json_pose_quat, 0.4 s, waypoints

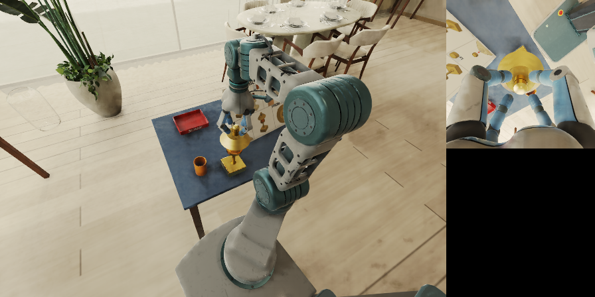R 403 -194 267, 0 0 -100, -3 100 0, 50, tips 0 -34 157, 34 0 157, 0 34 157, -34 0 157. Base. Camera 5 121 744, 54 -35 -77, -55 -84 0
{"arm": {"position": [0.403, -0.194, 0.267], "rotation": [0.001, -0.014, 1.000, -0.001], "gripper": 0.050, "thumb": [0.000, -0.034, 0.157], "index": [0.034, 0.000, 0.157], "middle": [0.000, 0.034, 0.157], "ring": [-0.034, 0.000, 0.157]}, "base": [0.000, 0.000, 0.000]}

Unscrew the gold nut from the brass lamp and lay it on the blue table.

{"arm": {"position": [0.403, -0.195, 0.267], "rotation": [-0.002, 0.412, 0.911, -0.001], "thumb": [0.000, -0.033, 0.156], "index": [0.035, 0.000, 0.157], "middle": [0.000, 0.035, 0.156]}, "base": [0.000, 0.000, 0.001]}
